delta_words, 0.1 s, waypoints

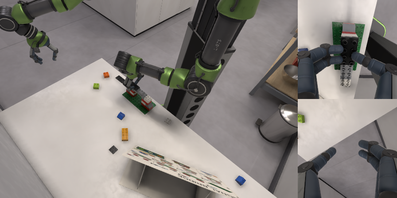R -448 665 711, 1 100 1, -94 1 -35, 46, tips 0 -33 146, 12 31 146, -12 31 146. L -1 778 672, 1 100 1, 70 -2 71, 15, tips 0 16 128, 12 -16 130, -12 -16 130. Base. Camera 1629, 9 80 60, 99 -11 0

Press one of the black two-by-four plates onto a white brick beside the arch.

R left 1 tipaway 0t500500499i500500500m500500500 L right 1 down 10 tipnear 1 close 15t500493497i500505498m500506498 B500501500
